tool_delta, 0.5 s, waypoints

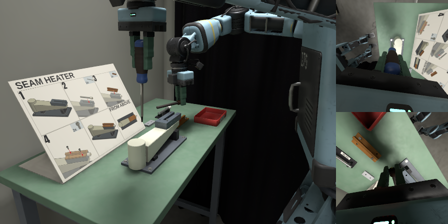R 54 258 868, 7 100 -2, 55 -6 -84, 17. L -62 71 556, -1 100 0, -76 -1 65, 29. Base. Camera 1239, 0 33 94, 100 -1 0

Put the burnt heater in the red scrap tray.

R540480505491512608483 L500500499500500500471 B500500500
